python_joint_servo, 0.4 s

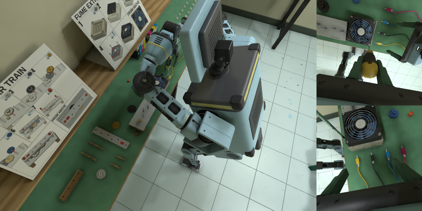R joints 98 64 -71 117 102 -71 -42, 450 -214 905, 0 50 -86, 100 1 1, 110. L joints 133 -6 -79 86 104 -100 94, 393 -113 1058, 1 -1 -100, 0 -100 1, 32. Torso joints 384. Base. Camera 119 595 1892, 21 -43 -88, -90 -43 0
right.servo_j([1.719, 1.114, -1.241, 2.034, 1.777, -1.240, -0.733])
right.gripper.move(0.110)
left.servo_j([2.327, -0.097, -1.379, 1.500, 1.810, -1.745, 1.642])
left.gripper.move(0.032)
torso.move(0.384)
base.move(0.000, 0.000, 0.000)

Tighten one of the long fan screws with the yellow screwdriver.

left.servo_j([2.317, -0.094, -1.397, 1.507, 1.809, -1.728, 1.797])
left.gripper.move(0.000)
